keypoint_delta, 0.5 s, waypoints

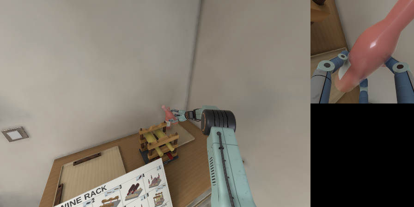R 146 525 813, -63 47 62, 37 -52 77, 68, tips 0 -38 154, 29 26 152, -40 28 153. Base. Camera 743, 0 44 90, 100 0 0

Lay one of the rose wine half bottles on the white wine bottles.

R473439481564544504478531467t500529493i489482497m511486498 B500500500
